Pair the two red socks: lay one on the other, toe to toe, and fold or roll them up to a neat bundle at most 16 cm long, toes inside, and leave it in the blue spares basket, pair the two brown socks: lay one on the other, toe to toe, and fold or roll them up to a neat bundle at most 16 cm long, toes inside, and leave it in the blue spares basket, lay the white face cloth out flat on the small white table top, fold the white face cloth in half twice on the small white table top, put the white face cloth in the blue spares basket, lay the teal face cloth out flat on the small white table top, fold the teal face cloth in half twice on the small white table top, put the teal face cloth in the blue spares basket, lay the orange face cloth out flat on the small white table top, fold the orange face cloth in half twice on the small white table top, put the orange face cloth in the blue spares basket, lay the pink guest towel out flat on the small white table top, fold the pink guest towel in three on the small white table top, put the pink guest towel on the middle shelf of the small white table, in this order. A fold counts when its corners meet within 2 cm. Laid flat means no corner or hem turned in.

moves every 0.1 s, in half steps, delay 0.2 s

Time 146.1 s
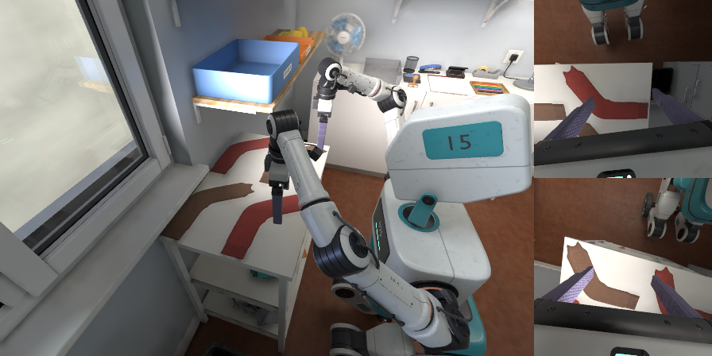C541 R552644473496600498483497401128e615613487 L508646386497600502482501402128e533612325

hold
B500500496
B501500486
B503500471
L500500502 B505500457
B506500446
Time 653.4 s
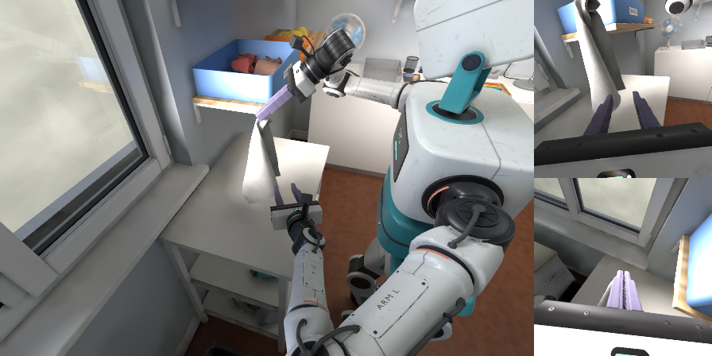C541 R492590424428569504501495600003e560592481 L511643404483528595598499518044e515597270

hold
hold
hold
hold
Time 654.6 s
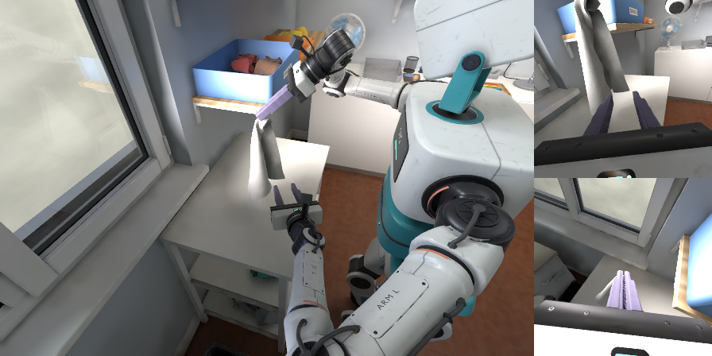C541 R492590424428569504501495600003e560592481 L511643404483528595598499518044e515597270

hold
hold
hold
hold
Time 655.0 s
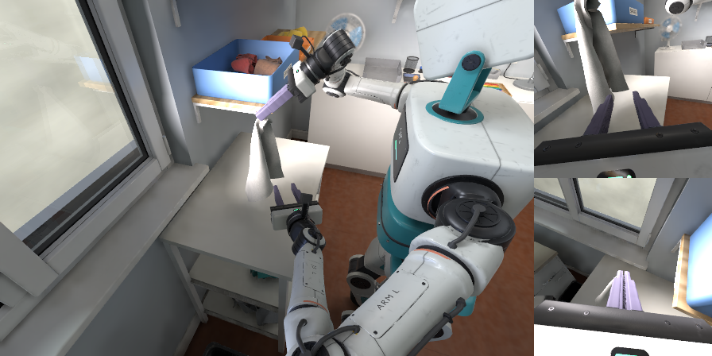C541 R492590424428569504501495600003e560592481 L511643404483528595598499518044e515597270

hold
R496500500500508502500 L504500500500496500500
R494498499500516504500e492484495 L506500499500490500500
R494498497501524508500e489468491 L507500495500484500500
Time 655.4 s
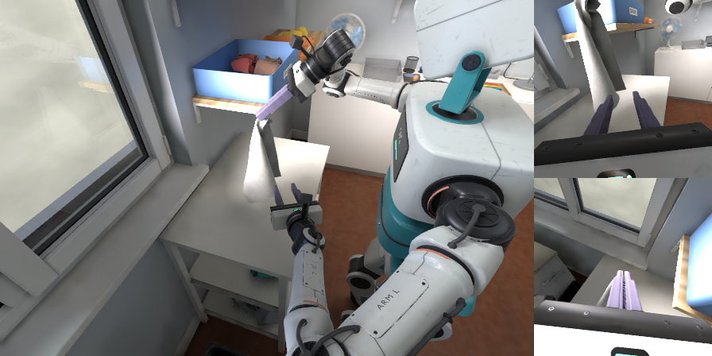C541 R492590424428569504501495600003e560592481 L511643404483528595598499518044e515597270

R494498497501528508500 L509498493500480500500
R492498499501528508500e486454480 L509498493500480500500
R492500499501528506500e488450483 L509502495500480500500
R494500499501528508500e485454472 L509500495500480500500
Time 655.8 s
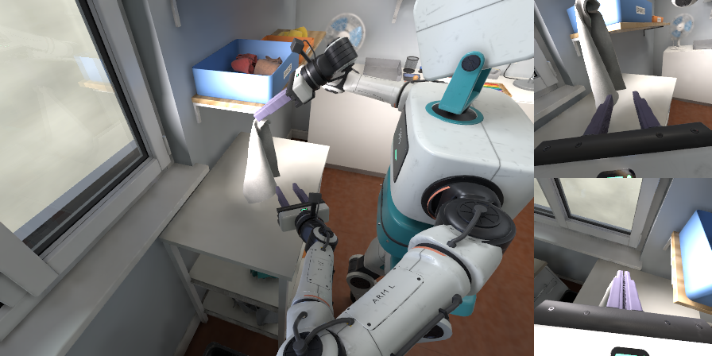C541 R491590424427566516518496598003e557587478 L513643403473528592596499528044e513597273

R494500497503528508500e483456468 L509500493500482500500
R494498497503524506500 L507500495500484500500
R496498498502516502500e490474479 L502498496500488500500
R498500500500508500500 L500500498
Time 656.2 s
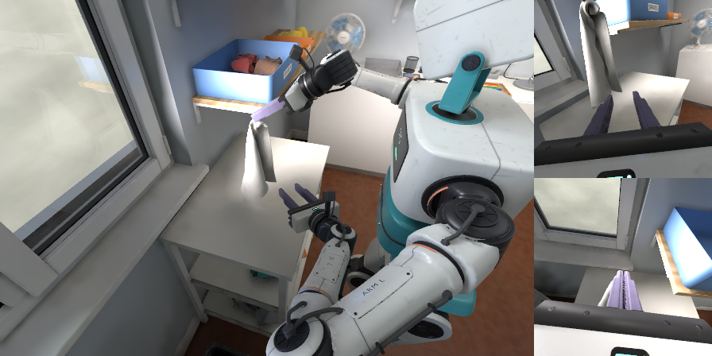C541 R489590423428561533538496592003e554577473 L515643402460528587591499542044e510600278

hold
hold
hold
hold
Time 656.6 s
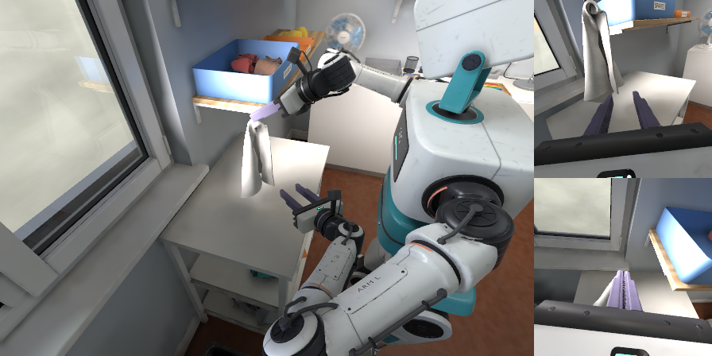C541 R489590423430560539545496589003e552573469 L515643401455528585588499547044e510602280

hold
hold
hold
hold
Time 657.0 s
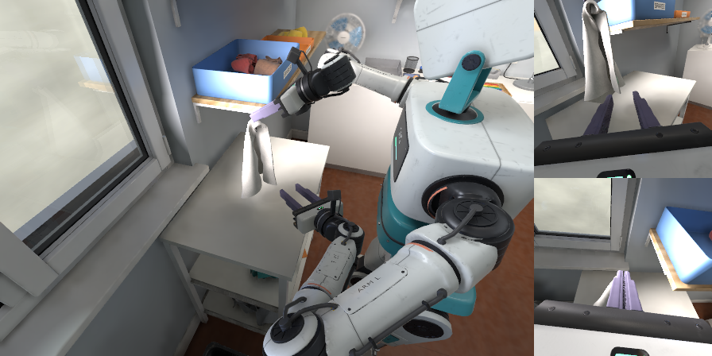C541 R489590423430560538545496589003e552573469 L515643401455528585588499547044e510602280

hold
hold
hold
hold
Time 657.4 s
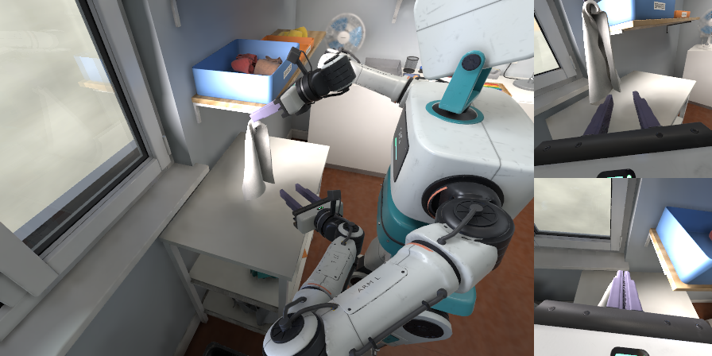C541 R489590423430560538545496589003e552573469 L515643401455528585588499547044e510602280

hold
hold
hold
hold
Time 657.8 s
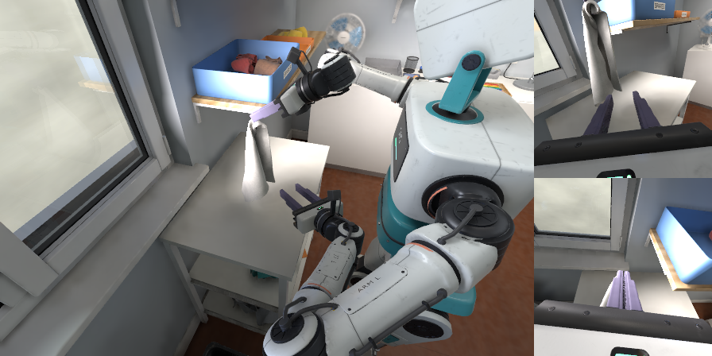C541 R489590423430560538545496589003e552573469 L515643401455528585588499547044e510602280

hold
hold
hold
hold
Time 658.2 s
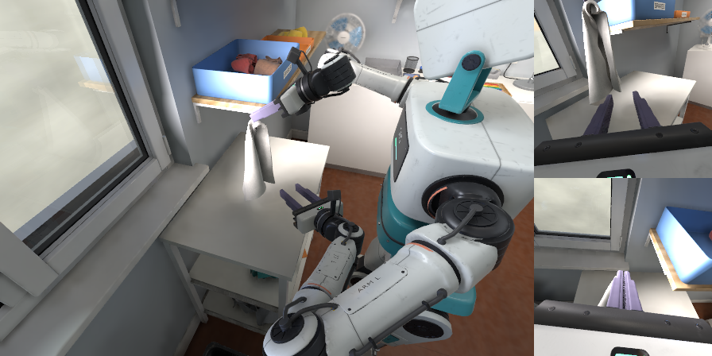C541 R489590423430560538545496589003e552573469 L515643401455528585588499547044e510602280

hold
hold
hold
hold
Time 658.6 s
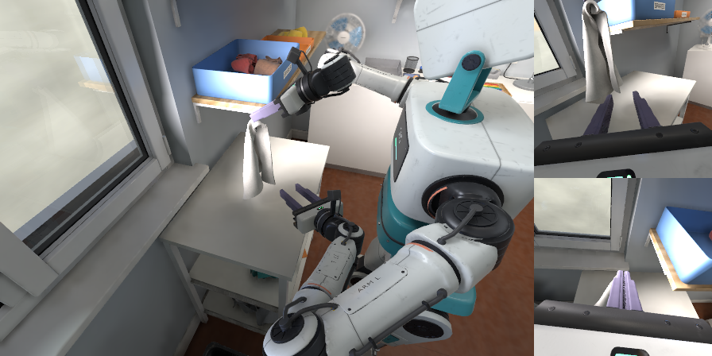C541 R489590423430560538545496589003e552573469 L515643401455528585588499547044e510602280

hold
hold
hold
hold
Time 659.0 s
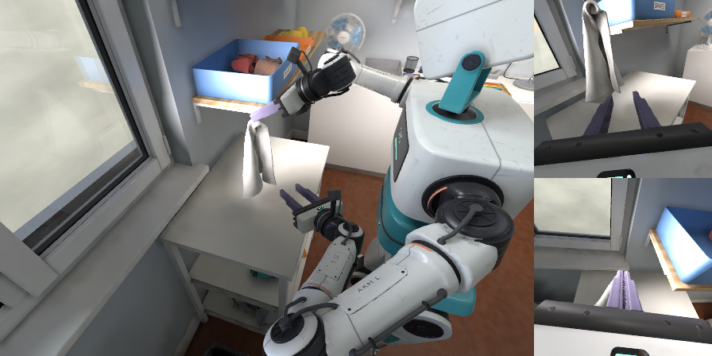C541 R489590423430560538545496589003e552573469 L515643401455528585588499547044e510602280

hold
hold
L490506503500498500496
L479512508500496500492
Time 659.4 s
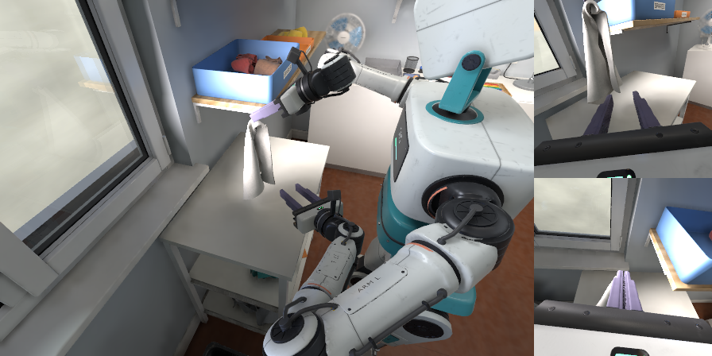C541 R489590423430560538545496589003e552573469 L515643401455528585588499547044e510602280

L470516517500494500500
L465516524500496500493
L467512531500498500500
L472506535
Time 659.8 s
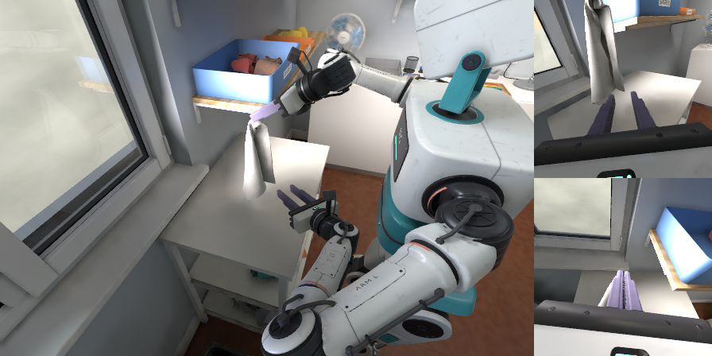C541 R489590423430560539545496589003e552573469 L510645404453528584587499550034e508604284

L482502532
L489502525e489498529
L497502514e492496521
Le497500508
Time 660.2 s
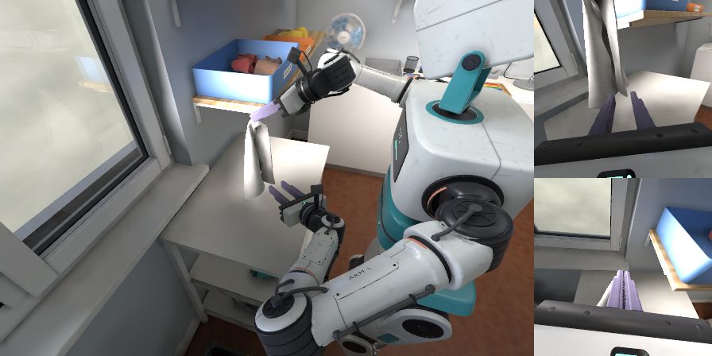C541 R489590423430560539545496589003e552573469 L505647411452528583587499550034e505604290

hold
hold
hold
hold
